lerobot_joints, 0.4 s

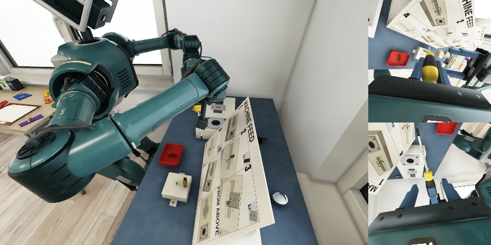R joints 112 77 -101 109 -43 74 -60, 394 -238 285, 0 71 -71, -100 0 0, 60. L joints 93 11 -82 97 98 -53 84, 396 -174 269, -1 -70 -71, -2 -71 70, 29. Torso joints 362. Base. Camera 316 -705 577, 4 79 -62, 99 -10 -7
{"right_j1.pos": 112.2, "right_j2.pos": 77.2, "right_j3.pos": -101.4, "right_j4.pos": 109.5, "right_j5.pos": -43.5, "right_j6.pos": 74.0, "right_j7.pos": -60.5, "right_grip.pos": 55, "left_j1.pos": 92.7, "left_j2.pos": 10.9, "left_j3.pos": -82.2, "left_j4.pos": 96.6, "left_j5.pos": 97.7, "left_j6.pos": -53.4, "left_j7.pos": 83.8, "left_grip.pos": 26, "t1.pos": 362.2, "forward.pos": 0.0, "left.pos": 0.0, "turn_left.pos": 0.0}

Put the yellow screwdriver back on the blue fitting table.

{"right_j1.pos": 111.8, "right_j2.pos": 77.3, "right_j3.pos": -101.6, "right_j4.pos": 109.7, "right_j5.pos": -43.6, "right_j6.pos": 73.5, "right_j7.pos": -60.9, "right_grip.pos": 50, "left_j1.pos": 92.2, "left_j2.pos": 10.9, "left_j3.pos": -82.5, "left_j4.pos": 97.4, "left_j5.pos": 95.9, "left_j6.pos": -52.4, "left_j7.pos": 86.5, "left_grip.pos": 0, "t1.pos": 365.5, "forward.pos": 0.0, "left.pos": 0.0, "turn_left.pos": 0.0}
